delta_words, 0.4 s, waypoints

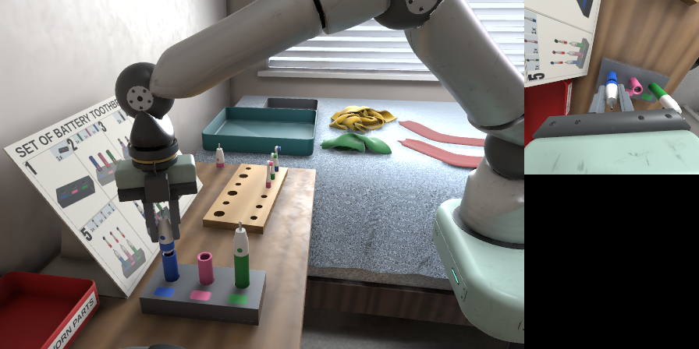R -156 343 513, 0 100 0, 98 0 22, 22. Base. Camera 467, 0 43 90, 100 1 0

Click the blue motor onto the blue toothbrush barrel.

R down 11 away 1 close 22 B500500500
